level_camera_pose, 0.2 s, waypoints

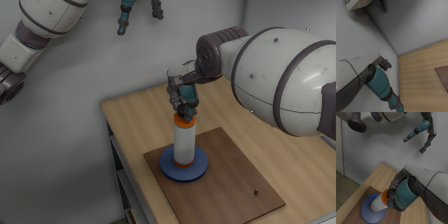R 29 542 633, 0 100 0, -44 0 90, 28, tips 20 31 153, 29 80 154, 6 81 154. L -88 425 895, 0 100 0, -71 0 -71, 119, tips 21 13 152, 30 -130 154, 6 -130 154. Camera 767, -1 66 75, 100 2 0
R507635408500600500456500590028t500500500i500500500m500500500 L478606474500600500429500429119t500500500i500500500m500500500

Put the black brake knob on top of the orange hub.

R507635409500600500502500600014t504534489i500480493m501489497 L478607474
